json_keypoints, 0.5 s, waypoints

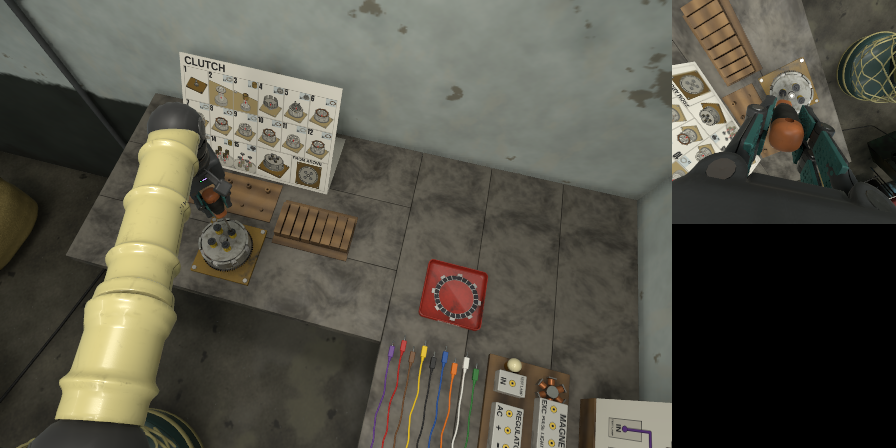R 811 -175 268, -3 -1 -100, -84 54 2, 31. Base. Camera 543 -580 1071, 37 17 -91, 41 -91 0
{"arm": {"points": [814.9, -174.1, 387.9, 832.9, -188.4, 267.4, 789.9, -161.1, 268.5]}, "base": [0.0, 0.0, 0.000]}

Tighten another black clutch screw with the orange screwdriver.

{"arm": {"points": [816.7, -174.8, 387.6, 820.1, -181.9, 267.4, 805.6, -168.0, 267.9]}, "base": [0.0, 0.1, 0.000]}
